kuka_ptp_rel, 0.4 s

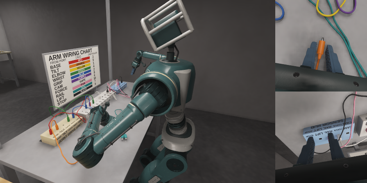R joints 63 88 -57 84 90 -76 -4, 446 -581 193, 34 0 -94, 0 100 0, 30. L joints 44 43 -72 113 79 -56 140, 346 27 18, -8 -64 -76, -99 13 0, 21. Torso joints 404. Base. Camera -63 753 598, 30 -87 -39, -94 -33 3

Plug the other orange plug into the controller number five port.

L: GRIP(0.0)
